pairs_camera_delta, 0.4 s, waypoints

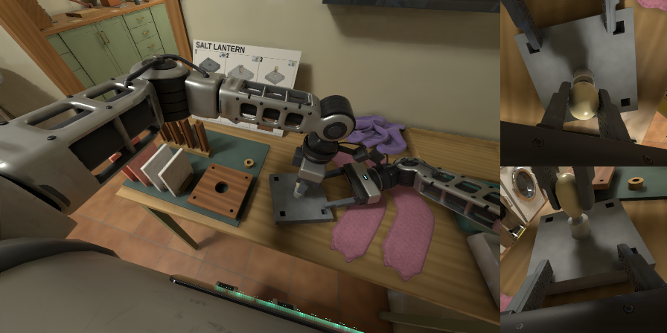R 215 71 488, -92 28 28, -5 -79 62, 80. L 144 47 452, 1 62 79, -38 73 -57, 32. Base. Head 14 52. Camera 471, 0 -62 -79

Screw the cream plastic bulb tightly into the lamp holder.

R: position x=+1 y=+4 z=+3 rotation rx=+0.0 ry=+0.5 rz=-0.4 | L: position x=+0 y=+0 z=+3 rotation rx=+0.0 ry=+13.1 rz=+17.1 grip=-2 | base forward=+0 left=+0 turn_left=+0.0
